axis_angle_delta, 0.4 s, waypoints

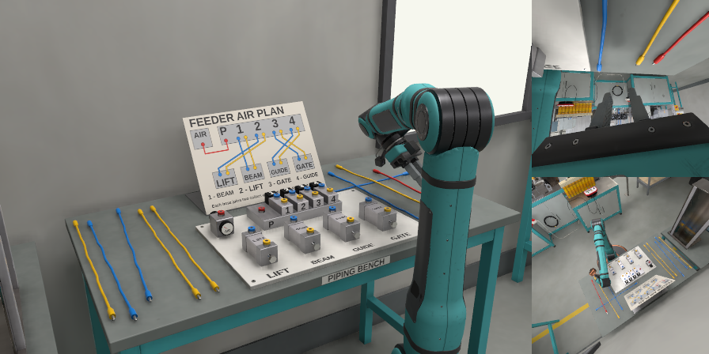R 415 -205 106, -68 -35 -64, 53 -84 -11, 29. Camera -724 596 623, 90 -27 -35, -29 -96 -3

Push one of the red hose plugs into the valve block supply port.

position: 0.1 -11.2 -2.9; rotation: -0.76 0.15 -0.63 10.8
